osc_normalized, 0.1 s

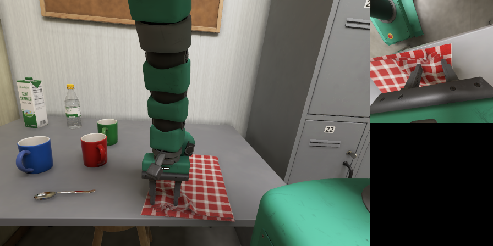R 334 301 16, -1 0 -100, 5 100 0, 48. Camera -80 302 362, 95 -9 -31, -7 -99 8

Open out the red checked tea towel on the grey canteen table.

[-0.002, -0.009, 0.000, 0.000, 0.000, 0.000, 0.06]
